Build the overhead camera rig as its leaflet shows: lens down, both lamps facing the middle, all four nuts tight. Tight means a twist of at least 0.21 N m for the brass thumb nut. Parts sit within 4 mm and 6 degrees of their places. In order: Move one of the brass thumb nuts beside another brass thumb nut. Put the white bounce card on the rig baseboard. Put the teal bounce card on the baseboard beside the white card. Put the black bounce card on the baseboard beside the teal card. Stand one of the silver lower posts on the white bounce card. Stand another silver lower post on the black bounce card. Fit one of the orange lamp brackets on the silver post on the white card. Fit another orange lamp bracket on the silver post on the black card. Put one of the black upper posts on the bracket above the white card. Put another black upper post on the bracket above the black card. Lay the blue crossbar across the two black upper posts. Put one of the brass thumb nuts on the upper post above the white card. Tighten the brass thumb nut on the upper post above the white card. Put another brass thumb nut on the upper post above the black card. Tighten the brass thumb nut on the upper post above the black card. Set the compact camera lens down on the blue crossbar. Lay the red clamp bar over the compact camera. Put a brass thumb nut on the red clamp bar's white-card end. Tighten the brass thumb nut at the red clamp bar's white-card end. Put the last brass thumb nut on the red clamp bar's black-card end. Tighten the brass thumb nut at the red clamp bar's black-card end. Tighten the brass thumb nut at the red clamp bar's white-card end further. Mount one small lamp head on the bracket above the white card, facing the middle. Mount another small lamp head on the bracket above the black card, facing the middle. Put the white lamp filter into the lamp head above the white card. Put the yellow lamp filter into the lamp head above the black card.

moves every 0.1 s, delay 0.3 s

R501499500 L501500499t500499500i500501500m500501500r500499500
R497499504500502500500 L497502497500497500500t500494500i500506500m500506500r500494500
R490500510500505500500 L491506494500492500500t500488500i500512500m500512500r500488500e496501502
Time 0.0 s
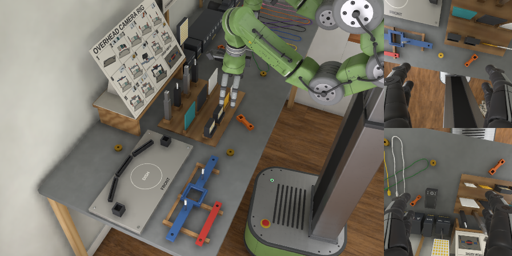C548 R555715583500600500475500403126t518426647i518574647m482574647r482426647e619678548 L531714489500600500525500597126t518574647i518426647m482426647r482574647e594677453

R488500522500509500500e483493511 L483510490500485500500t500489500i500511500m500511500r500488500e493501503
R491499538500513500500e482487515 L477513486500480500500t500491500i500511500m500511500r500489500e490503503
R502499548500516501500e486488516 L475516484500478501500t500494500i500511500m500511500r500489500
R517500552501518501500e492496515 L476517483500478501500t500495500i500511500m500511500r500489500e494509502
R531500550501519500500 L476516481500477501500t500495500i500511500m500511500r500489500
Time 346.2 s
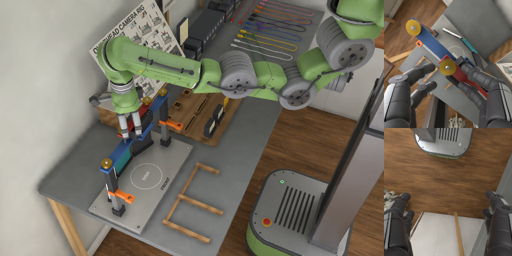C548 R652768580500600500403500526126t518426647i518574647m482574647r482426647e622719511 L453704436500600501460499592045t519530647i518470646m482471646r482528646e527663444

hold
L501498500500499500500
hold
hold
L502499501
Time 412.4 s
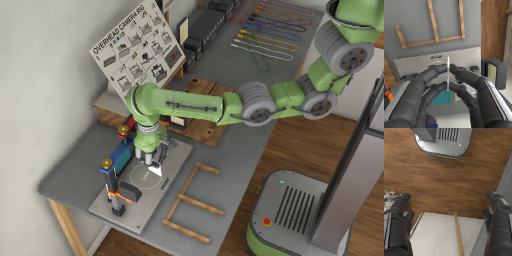C548 R652768580500600500403500526126t518426647i518574647m482574647r482426647e622722512 L467731425502600500445501417000t518507646i518494647m482494646r482507646e540685440

L493495493
hold
hold
hold
hold
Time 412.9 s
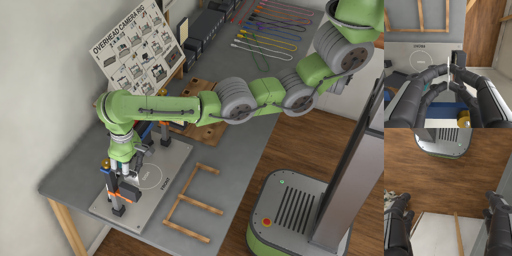C548 R652768580500600500403500526126t518426647i518574647m482574647r482426647e622722512 L454726413500600500457500410000t518507646i518494647m482494646r482507646e527675433

hold
L502498501
hold
hold
hold
hold
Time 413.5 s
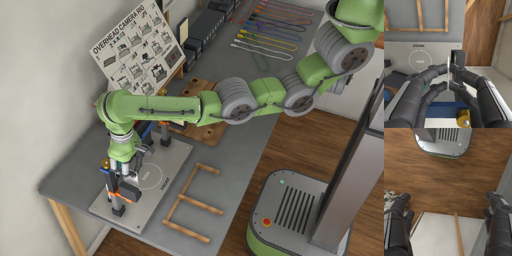C548 R652768580500600500403500526126t518426647i518574647m482574647r482426647e622722512 L454726414500600499457499410000t518507646i518494647m482494646r482507646e527676433

L502500499500499500500
L502501497
L502502495
L502502495
L503502496500499500500
L503502496
L503502496
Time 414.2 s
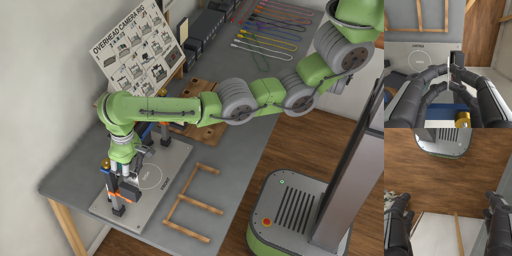C548 R652768580500600500403500526126t518426647i518574647m482574647r482426647e622722512 L454727412500600499458499409000t518507646i518494647m482494646r482507646e527676433

L502502496
L502503497
L502503499
L501504500
L501504501
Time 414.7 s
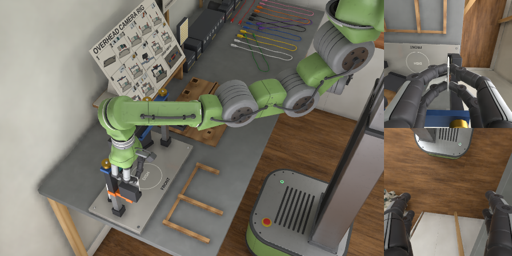C548 R652768580500600500403500526126t518426647i518574647m482574647r482426647e622722512 L454728410500600500458500409000t518507646i518494647m482494646r482507646e527677432

L501504501
L501504500
L502504500
L502504501
L502502501
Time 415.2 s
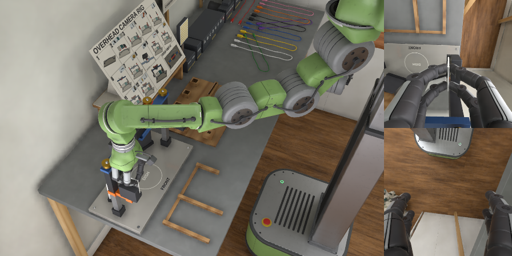C548 R652768580500600500403500526126t518426647i518574647m482574647r482426647e622722512 L454731410500600499458500409000t518507646i518494647m482494646r482507646e527678432

hold
hold
hold
Lt500490496i500515493m500515493r500485493
Lt500497499i500505498m500505498r500495498
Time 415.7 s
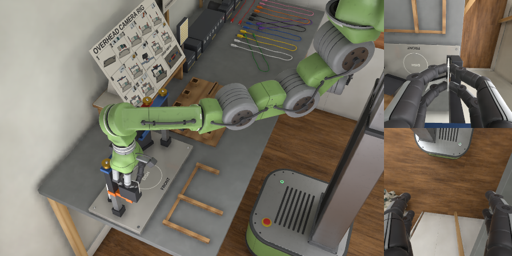C548 R652768580500600500403500526126t518426647i518574647m482574647r482426647e622722512 L455733410500600499458499409000t518508647i518493647m482493647r482508647e528679432

Lt500501500i500499500m500499500r500501500
L501498500i500499500m500499500r500501500
Lt500501500i500499500m500499500r500501500
L501497500t500502499i500498499m500498499r500502499
L501492500t500506499i500494499m500494499r500505499
L502485500500498500500t500511500i500489500m500489500r500510500
L505478502500494500500t500509500
L510475503500488500500
L523482508500482500500t500501500
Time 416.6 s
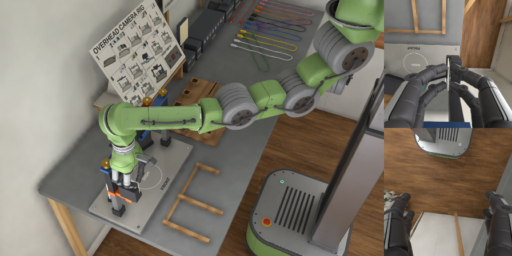C548 R652768580500600500403500526126t518426647i518574647m482574647r482426647e622722512 L454732409500600499458499409006t518511646i518490646m482490646r482511646e527678432

L536492512500477500500
L542503514500476500500
L540509512501477499500e534518510
L531510509501484499500e526510507
L521507505501492499500e517505505
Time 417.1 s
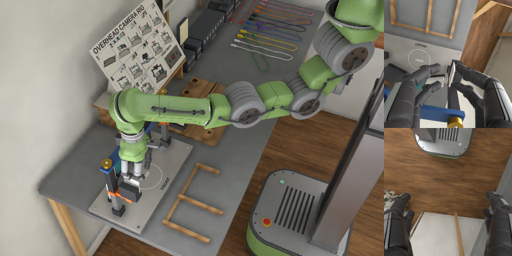C548 R652768580500600500403500526126t518426647i518574647m482574647r482426647e622722512 L465723413499600499487499401024t518520646i518480647m482480647r482520647e539683435

L511504503500497499500e508502502
hold
L501500500500500499500
hold
B500499500
